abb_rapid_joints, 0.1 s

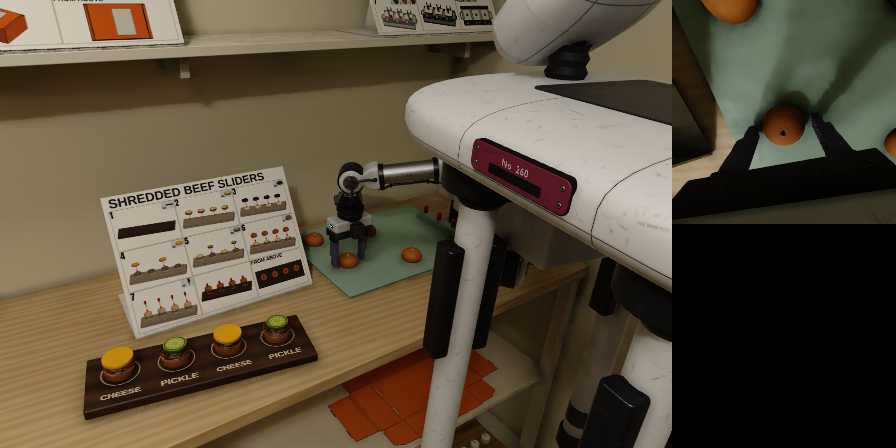R joints 45 97 -98 111 -86 80 -127, 697 80 26, 0 1 -100, 22 -98 -1, 73. Torso joints 649. Base. Camera -354 518 673, 84 -32 -43, -35 -94 2
MoveAbsJ [45.3,96.6,-97.6,111.4,-86.4,80.1,-127.2], vmax, fine, tool0;
g_MoveTo 72.6;
Set_torso [649.1];
Set_base [0.0,0.0,0.0];

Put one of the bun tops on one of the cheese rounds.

MoveAbsJ [45.3,96.5,-97.8,111.4,-86.6,79.9,-127.1], vmax, fine, tool0;
